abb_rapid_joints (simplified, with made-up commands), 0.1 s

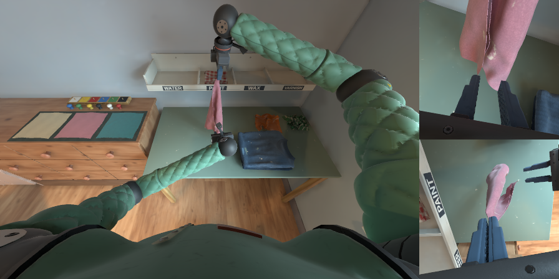R joints 82 32 -71 105 80 -100 155, 773 -46 1282, 13 5 -99, -99 -9 -13, 2. L joints 27 17 -63 116 -24 -94 68, 673 -54 990, 84 14 -53, 16 -99 -1, 26. Torso joints 869. Base. Head 0 52. Camera 140 -3 1621, 61 0 -79, 0 -100 0
T_ROB_R: MoveAbsJ [81.5,31.9,-70.9,105.0,79.9,-100.4,154.7], v10, fine, tool0;
T_ROB_R: g_MoveTo 2.1;
T_ROB_L: MoveAbsJ [27.1,17.0,-62.7,116.1,-23.6,-93.9,67.8], v10, fine, tool0;
T_ROB_L: g_MoveTo 26.5;
Set_torso [869.0];
Set_base [0.0,0.0,0.0];
Set_head [0.0,51.9];

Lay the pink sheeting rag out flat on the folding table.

T_ROB_R: g_MoveTo 1.4;
T_ROB_L: MoveAbsJ [27.3,19.2,-62.0,116.6,-21.6,-91.0,67.0], v150, fine, tool0;
T_ROB_L: g_MoveTo 29.2;
Set_base [0.0,-0.1,0.0];
